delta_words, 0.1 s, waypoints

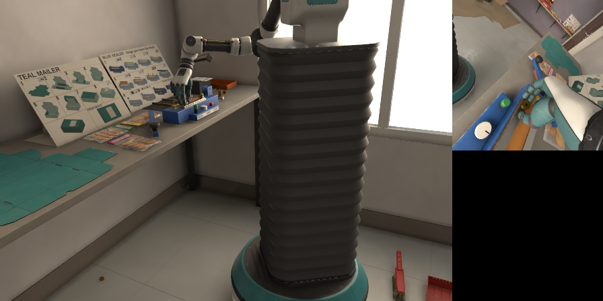R -194 412 1573, 0 100 1, -38 1 -92, 30, tips 15 24 124, 24 69 125, 6 69 125, -10 40 66, -22 39 59. Base. Camera 1277, -2 38 92, 100 5 0

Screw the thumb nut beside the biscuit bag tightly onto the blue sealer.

R left 1 up 1 near 1 tipnear 1 ccw 33 close 6t500502500i500498500m501499500l500499501 B500501500
